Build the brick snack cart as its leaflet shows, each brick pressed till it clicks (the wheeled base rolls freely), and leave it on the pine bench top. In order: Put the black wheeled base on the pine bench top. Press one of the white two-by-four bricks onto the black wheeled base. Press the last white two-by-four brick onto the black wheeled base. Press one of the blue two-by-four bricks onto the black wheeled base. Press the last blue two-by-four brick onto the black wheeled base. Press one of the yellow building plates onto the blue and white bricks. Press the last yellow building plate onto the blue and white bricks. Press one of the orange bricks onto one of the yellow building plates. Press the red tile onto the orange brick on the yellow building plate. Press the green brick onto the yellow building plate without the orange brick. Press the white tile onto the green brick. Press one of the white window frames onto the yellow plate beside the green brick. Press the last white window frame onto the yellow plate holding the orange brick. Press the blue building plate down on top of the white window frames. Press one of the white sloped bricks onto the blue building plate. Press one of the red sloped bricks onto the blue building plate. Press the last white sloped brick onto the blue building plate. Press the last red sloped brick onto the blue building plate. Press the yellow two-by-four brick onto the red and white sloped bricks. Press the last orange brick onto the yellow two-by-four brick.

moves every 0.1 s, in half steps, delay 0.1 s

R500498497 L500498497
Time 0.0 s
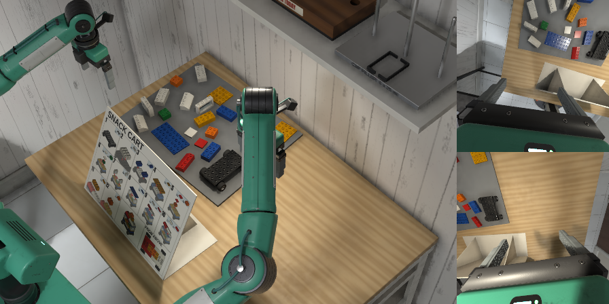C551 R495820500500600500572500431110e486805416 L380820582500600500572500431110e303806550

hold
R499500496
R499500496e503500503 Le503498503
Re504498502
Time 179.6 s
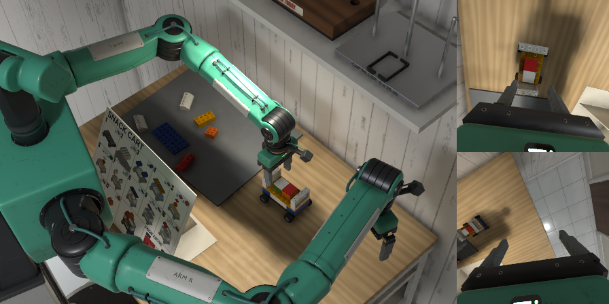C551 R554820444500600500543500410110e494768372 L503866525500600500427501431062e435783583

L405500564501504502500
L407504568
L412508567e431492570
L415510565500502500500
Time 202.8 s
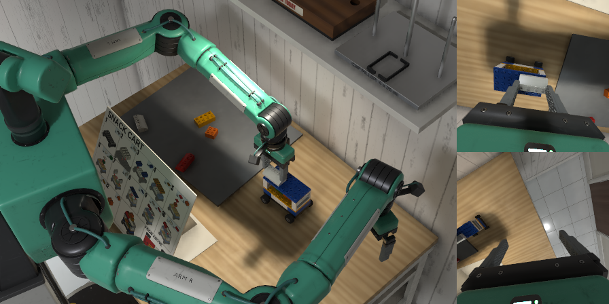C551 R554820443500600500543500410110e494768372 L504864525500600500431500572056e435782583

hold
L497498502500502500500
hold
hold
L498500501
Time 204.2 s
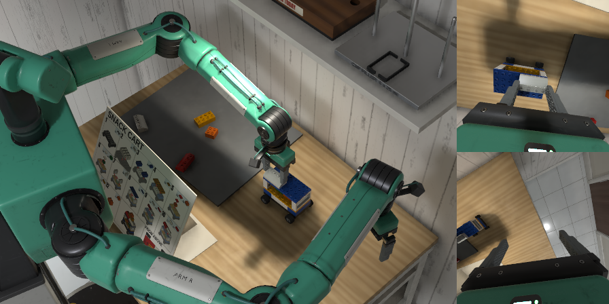C551 R554820443500600500543500410110e494768372 L504866524501600501431500572056e435783582

hold
L497506502
hold
hold
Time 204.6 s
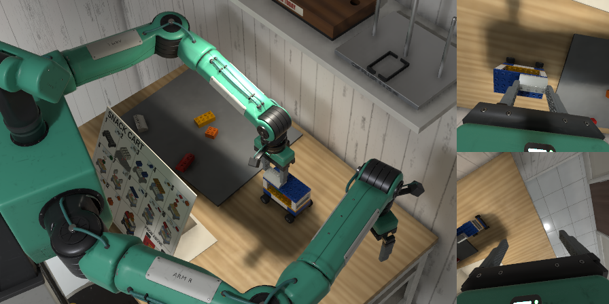C551 R554820443500600500543500410110e494768372 L504866524501600500431500573056e435783582

L497498504
L497490504e503492496
L497492504
L495498503
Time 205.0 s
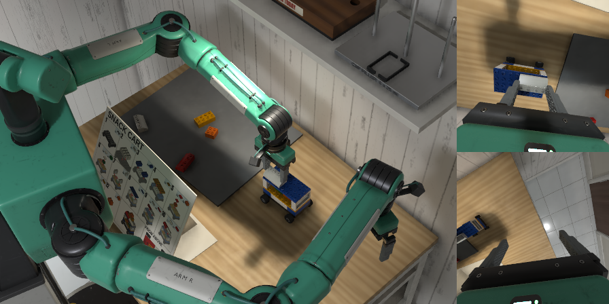C551 R554820444500600500543500410110e494768372 L504865525500600500431500573056e435782582

L494506501
L496506500
L497504499
L497504499
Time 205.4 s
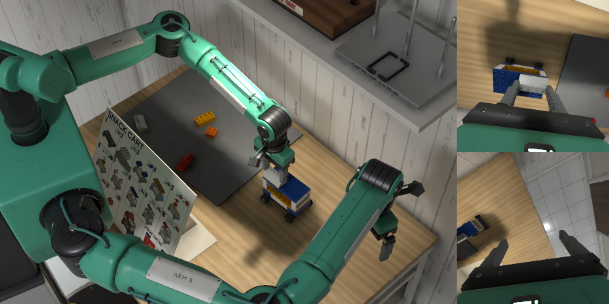C551 R554820443500600500543500410110e494768372 L504866525500600500431500573056e435782582

hold
hold
L498510501500500500507
L498514501
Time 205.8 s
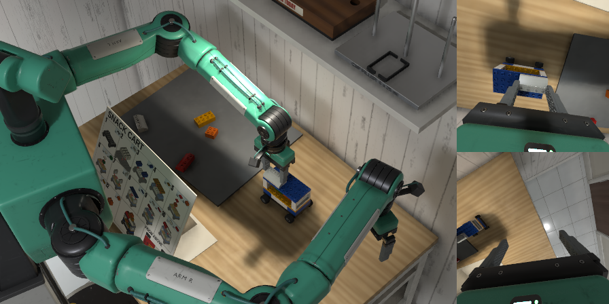C551 R554820443500600500543500410110e494768372 L504866525501600500431500572056e435783582

L497518502
L495522503
L497524502
L498526501
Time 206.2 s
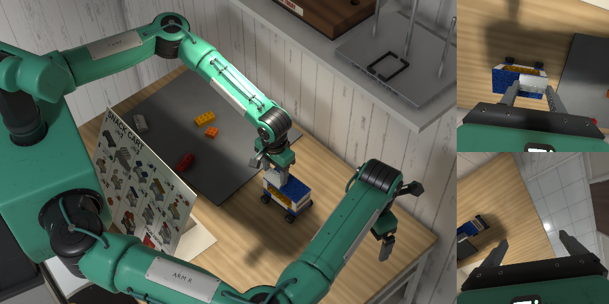C551 R554820443500600500543500410110e494768372 L504867525501600501431500572056e436783581

L497532502
L493536504
L494540506
L496542505
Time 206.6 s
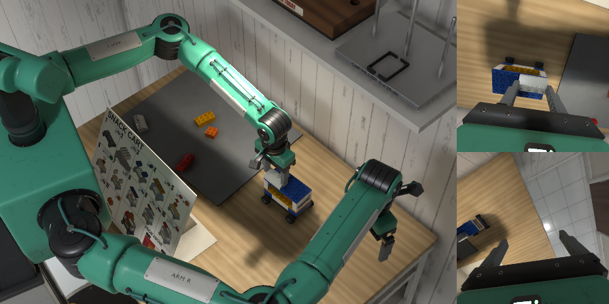C551 R553820443500600500543500410110e494768372 L504867524502600501431500572056e436784581

hold
hold
hold
hold
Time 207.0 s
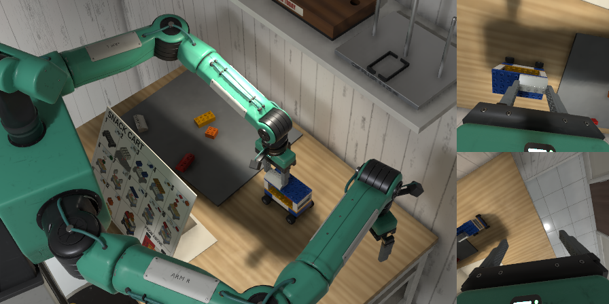C551 R553820443500600500543500410110e494768372 L505867524501600501431500572056e436784581

L492522507499500503490
L492504507
L494500506
L495500503500500500515e500494500
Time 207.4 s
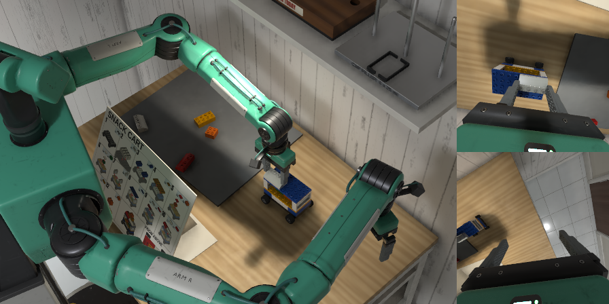C551 R554821444500600500543500410110e494768372 L504867524500600500431500573056e436784581

L495500503502500499508
hold
hold
hold
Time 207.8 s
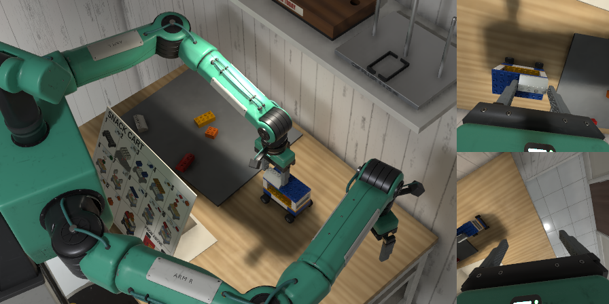C551 R554820443500600500543500410110e494769372 L504867525500600501431500573064e436783582

hold
L497490502
L495480503
L483470507499498498500
L467466514500496500460
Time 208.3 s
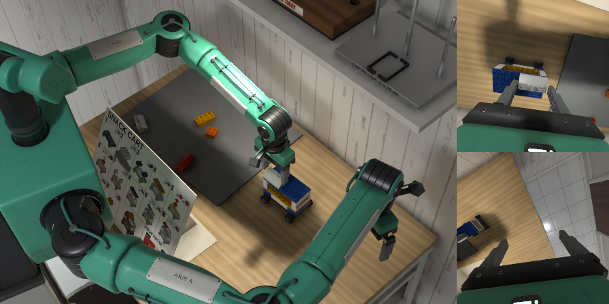C551 R554820443500600500543500410110e494769372 L504865525500600501431500573064e435782582

L441470530500494500460
L420484542500492500460
L406500550498490501480e445488569
L399510553498490501500e441490567
